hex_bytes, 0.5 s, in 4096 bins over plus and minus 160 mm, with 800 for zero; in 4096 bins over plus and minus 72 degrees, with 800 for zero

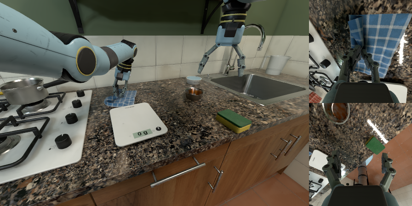R 228 119 431, 0 100 0, 91 0 -41, 104. L -188 272 585, -31 95 -1, 95 31 2, 2. Head 24 29. Camera 289, 0 48 88, 100 0 0

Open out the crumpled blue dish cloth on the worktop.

8018038008008008010027F981D808800800801FFF800800
